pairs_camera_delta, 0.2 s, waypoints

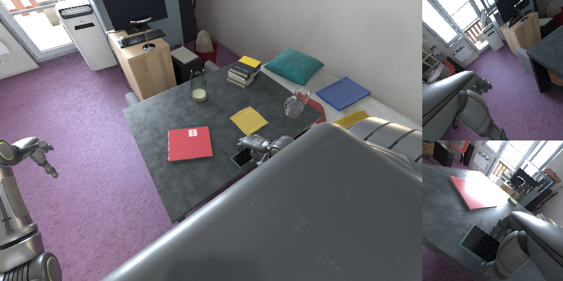R 175 72 898, -5 51 86, -63 -69 37, 65, tips 19 13 148, 25 96 150, 4 96 149, -15 95 145, -33 92 130. L -609 78 686, 0 57 82, 58 67 -46, 114, tips 18 13 147, 25 -124 148, 5 -124 149, -15 -125 145, -33 -123 122. Camera 1593, 0 -57 -82

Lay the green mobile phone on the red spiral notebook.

R: position x=-49 y=-16 z=+6 rotation rx=-0.7 ry=+0.3 rz=-0.2 grip=-15 thumb thumb_x=-1 thumb_y=+20 thumb_z=-3 index index_x=+0 index_y=-13 index_z=-1 middle middle_x=+0 middle_y=-8 middle_z=-1 ring ring_x=+0 ring_y=-2 ring_z=+0 little little_x=+0 little_y=+0 little_z=+0 | L: position x=+0 y=+0 z=+0 rotation rx=+0.1 ry=+0.0 rz=+0.0
